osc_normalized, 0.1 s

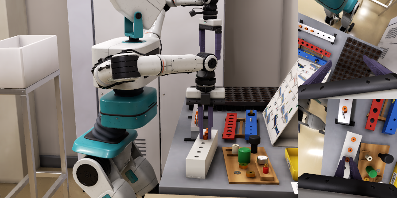R 422 -260 78, 0 0 -100, 98 19 0, 16. L 317 332 262, 0 0 -100, -66 75 0, 128. Base. Camera 739 -1769 615, -32 91 -25, 95 32 -3

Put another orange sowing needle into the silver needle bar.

[0.000, 0.000, 0.028, 0.000, 0.000, 0.000, 1.00, 0.000, 0.000, 0.000, 0.000, 0.000, 0.000, -1.00, 0.000, 0.000, 0.000]
